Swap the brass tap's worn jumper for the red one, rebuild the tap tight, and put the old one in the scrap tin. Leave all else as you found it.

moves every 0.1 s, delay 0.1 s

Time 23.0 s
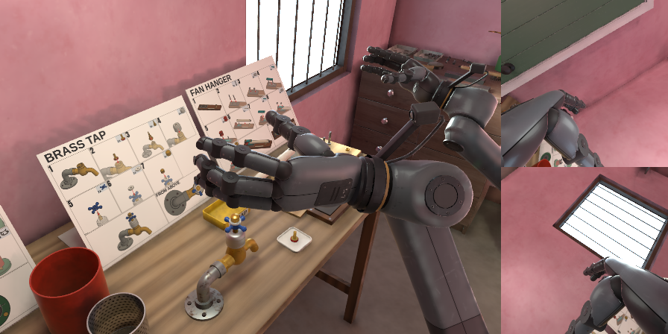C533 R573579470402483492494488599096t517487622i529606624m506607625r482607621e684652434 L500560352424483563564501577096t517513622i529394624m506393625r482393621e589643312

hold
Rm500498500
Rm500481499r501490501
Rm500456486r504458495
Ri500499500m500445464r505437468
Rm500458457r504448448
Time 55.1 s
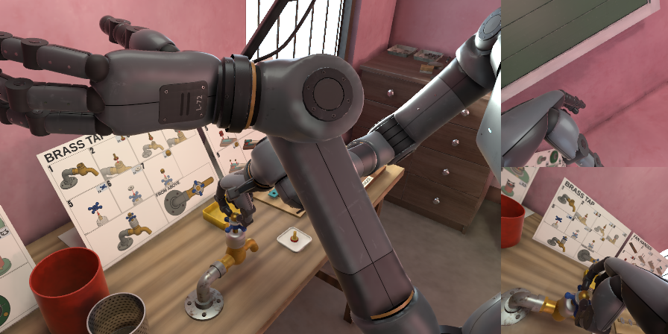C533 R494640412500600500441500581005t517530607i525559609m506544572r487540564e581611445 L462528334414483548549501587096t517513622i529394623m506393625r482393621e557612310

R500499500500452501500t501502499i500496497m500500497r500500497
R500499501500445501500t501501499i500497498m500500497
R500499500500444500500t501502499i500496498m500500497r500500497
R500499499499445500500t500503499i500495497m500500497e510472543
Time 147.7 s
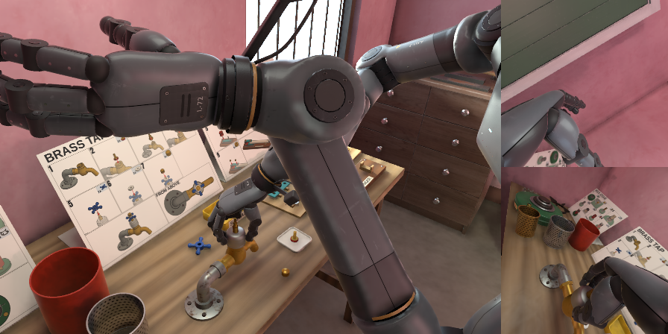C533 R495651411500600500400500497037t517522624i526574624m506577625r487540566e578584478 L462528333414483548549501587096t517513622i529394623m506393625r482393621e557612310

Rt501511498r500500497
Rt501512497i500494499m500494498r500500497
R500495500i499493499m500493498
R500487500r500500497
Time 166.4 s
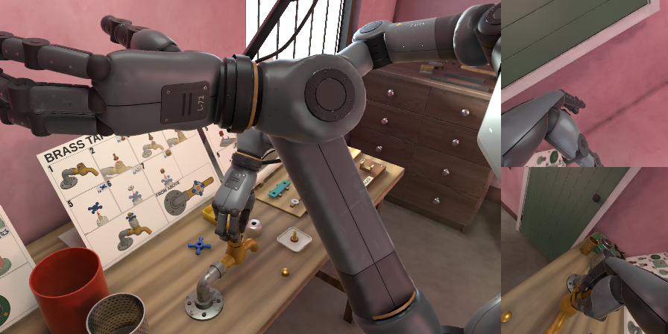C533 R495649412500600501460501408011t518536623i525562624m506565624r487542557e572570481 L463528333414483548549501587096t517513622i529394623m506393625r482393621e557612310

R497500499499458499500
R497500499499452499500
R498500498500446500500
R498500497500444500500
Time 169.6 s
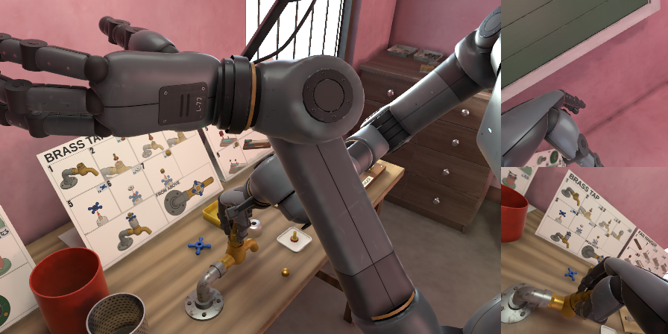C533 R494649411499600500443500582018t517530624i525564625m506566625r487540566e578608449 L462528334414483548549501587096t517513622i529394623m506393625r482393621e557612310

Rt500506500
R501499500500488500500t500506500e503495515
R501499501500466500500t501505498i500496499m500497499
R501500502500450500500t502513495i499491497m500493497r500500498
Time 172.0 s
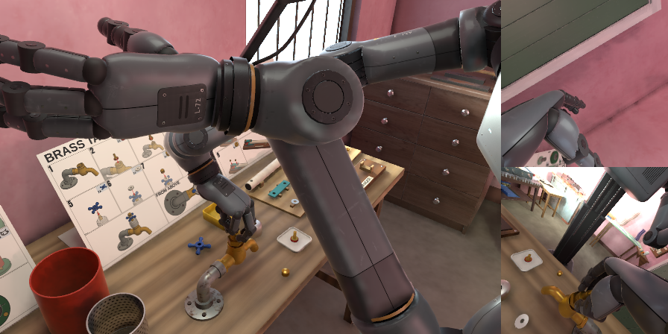C533 R494648412499600501582501443017t518531624i525563625m506566624r487542557e549572449 L462528333414483548549501587096t517513622i529394623m506393625r482393621e557612310

R502500500499555499500t499496499i500504500m500505500r500500501
R502500500499556500500t500492499i501507500m500506500r500499505
R502499499499556500500i500505500m500503501r500499505e537496545
R502499499499550500500t500496500m500500501r500499506
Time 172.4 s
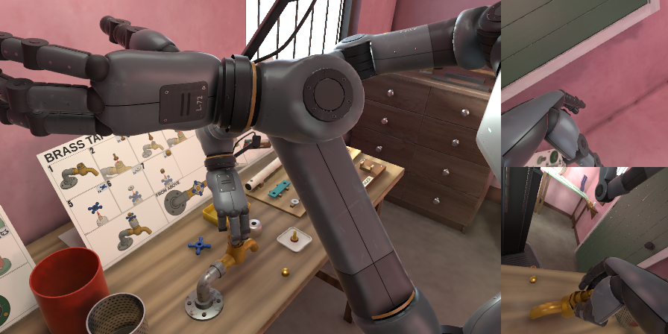C533 R494648412500600501505501400030t517524623i526570625m506572624r487541561e565573473 L462528334414483549549501587096t517513622i529394623m506393625r482393621e558612310

R502500499499545500500r500500505
R501501499499542500500
R501500498499541501500r500500502e527515513
R501500497499540501500e531535505
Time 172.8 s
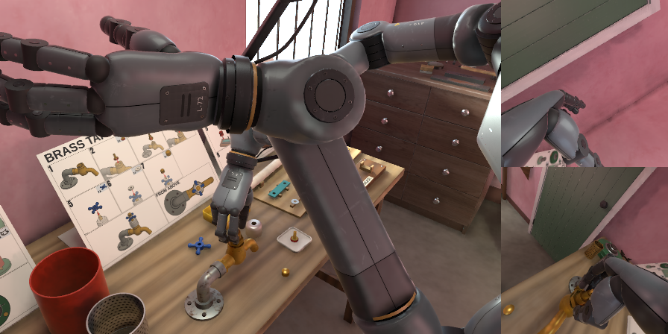C533 R495648412501600501444501417031t517523623i526570625m506571625r487540566e575573482 L462528334414483549549501587096t517513622i529394623m506393625r482393621e558611310

R501499498500543501500
R500499498500547501500
R498499498500550501500
R498500499500554501500
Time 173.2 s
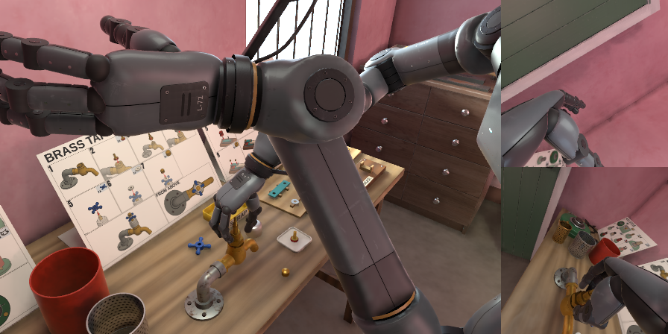C533 R495648411501600499405501470031t517523623i526570625m506571625r487540566e585590478 L462528334414483549549501587096t517513622i529394623m506393625r482393621e557612310

R498500500501556501500t500504500i500496500m500495499
R498501500501556500500i500495500
R497500499501556500500m500495500e483527451
R498500499501556499500t500503500i500495500m500496500
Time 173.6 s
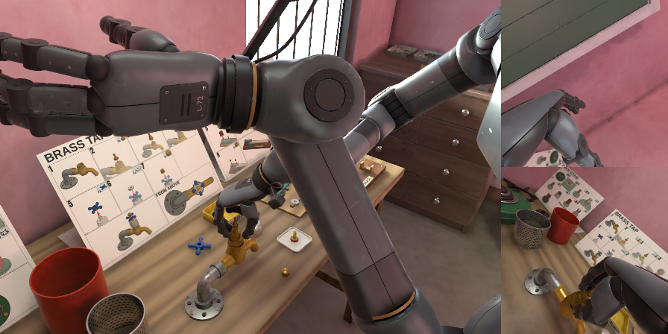C533 R495649411500600498413501550023t517527623i525566625m506566624r487540566e583605461 L462528334414483548549501587096t517513622i529394623m506393625r482393621e557612310

R499499499502548499500t500503500i500495500m500496500
R501500499502527500500t500503500i500495500m500495500
R501500500t500503500i500499500m500499500
Rt500503500i500500499m500500499
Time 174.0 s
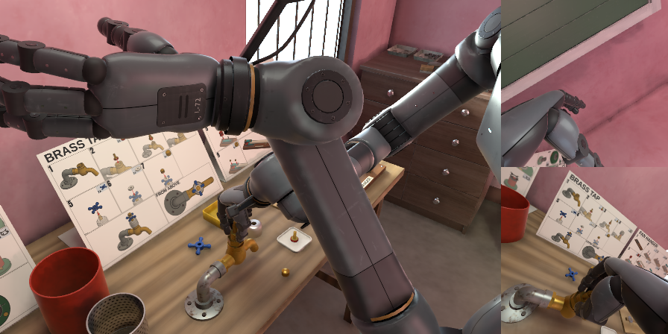C533 R494648411499600499443500582017t517530623i525562625m506564625r487540566e579609448 L462528333414483548549501587096t517513622i529394623m506393625r482393621e557612310

Rt500504500
R501500499501491499500t500501501
R501500500501470499500t500505499i500495499m500495499e509491531
R501500501500453500500t501513496i499490498m500491497r500500497
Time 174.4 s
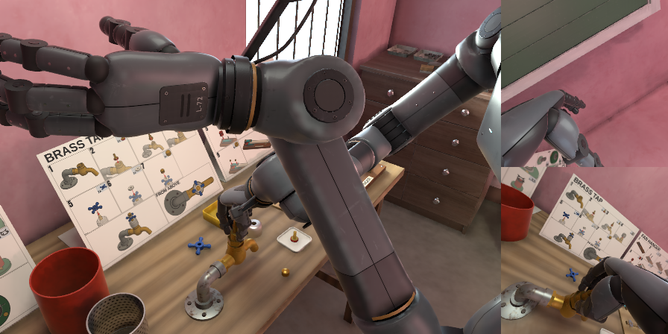C533 R494648410500600500434500575016t517532624i525564624m506565624r487540566e579609449 L462528333414483548549501587096t517513622i529394623m506393625r482393621e557612310

R502499501499446501500t502520492i499488497m500488496
R503499501499445500500t502521492r500500497e516473548
R502500501500444500500r500500497
R502500501500445500500i499489496r500500497
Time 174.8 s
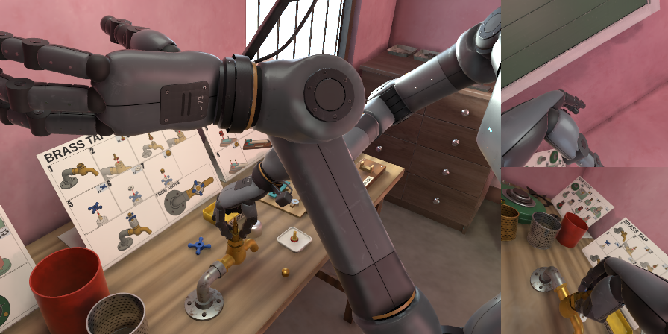C533 R495648411500600501400500495012t518534623i525561624m506563624r487540563e586597473 L462528334414483549549501587096t517513622i529394623m506393625r482393621e557612310

R502500501500447500500r500500497e492457530
R501500501499450500500
R501500501499454500500r500501497
R500500502500458500500
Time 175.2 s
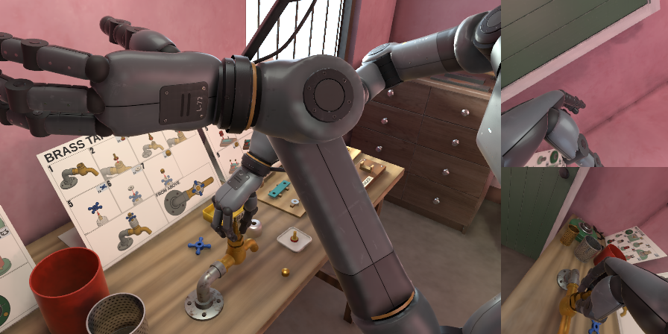C533 R495648411500600501425500434012t517534623i525561624m506563624r487540560e582583482 L462528334414483549549501587096t517513622i529394623m506393625r482393621e557612310

R499500502500459500500
R499500501500458499500r500501498
R499500501500457499500
R499500500500452500500
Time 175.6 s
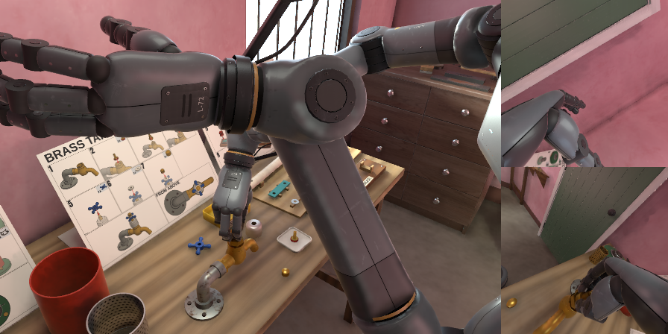C533 R495648412500600501484501401012t517534623i525561624m506563624r487542557e569574477 L463528333414483548549501587096t517513622i529394623m506393625r482393621e557612310

R498500500500447500500
R498501499500445499500
R498501499501445499500t501516494i499491497m500491496r500501500
R498501498501444500500t500507498i500496499m500496499
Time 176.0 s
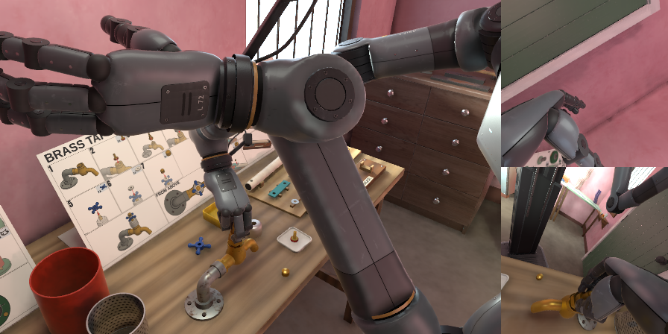C533 R494648412499600500560500420012t518533623i525561624m506563624r486542556e555575460 L462528334414483548549501587096t517513622i529394623m506393625r482393621e557612310

R499501498501447500500t499500500i500501500m500501500r500499500e473493449
R500500498501481499500t500499500m500502500r500499500
R500501498501524499500t499499500i500502500m500503500
R501501499500549500500t499499499i500502500m500503500e523505544
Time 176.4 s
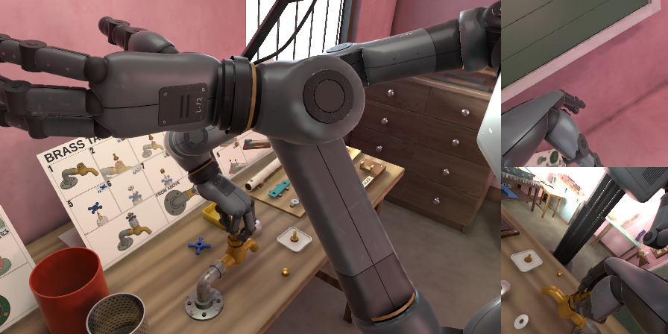C533 R494648411500600501578500437017t518530624i525563624m506565624r487542556e551574452 L462528333414483548549501587096t517513622i529394623m506393625r482393621e557612310

R502500501499555500500t499497499i500504500m500505500r500500501
R503499501499555500500t500493500i501507500m500505500r500499505
R502499500500555500500m500503500r500499507e537498544
R501499499500551500500t500496500i500503500r500499507
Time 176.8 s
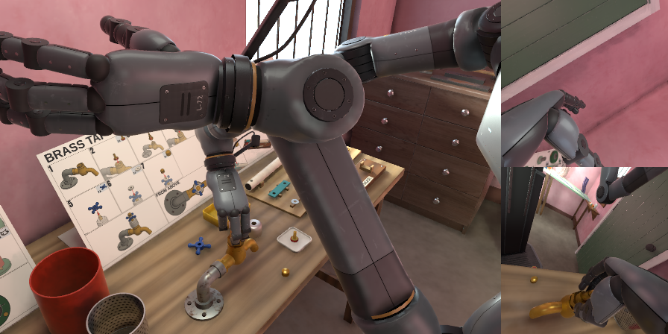C533 R495648412500600501507501400029t517524623i526569624m506570624r487541561e565575473 L462528334414483549549501587096t517513622i529394623m506393625r482393621e557612310

R501500499499546500500t500499500r500499505
R501500499499543500500r500500503
R501500498499542501500r500500502e530517513
R501500498499542501500e533537503
